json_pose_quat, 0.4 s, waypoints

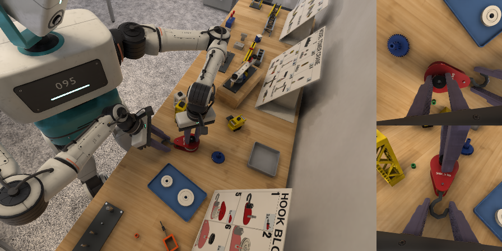R 297 208 19, 33 51 -79, 84 -54 0, 42. L 351 291 52, 0 0 -100, -31 -95 0, 29. Base. Camera 617 3 725, -40 39 -83, 61 79 8
{"right": {"position": [0.297, 0.208, 0.019], "rotation": [0.155, -0.831, -0.455, -0.280], "gripper": 0.042}, "left": {"position": [0.351, 0.291, 0.052], "rotation": [0.000, -0.987, 0.159, -0.001], "gripper": 0.029}, "base": [0.000, 0.000, 0.000]}

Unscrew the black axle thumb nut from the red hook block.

{"right": {"position": [0.297, 0.207, 0.020], "rotation": [0.154, -0.832, -0.453, -0.280], "gripper": 0.034}, "left": {"position": [0.350, 0.291, 0.053], "rotation": [0.000, -0.973, -0.230, 0.000], "gripper": 0.023}}
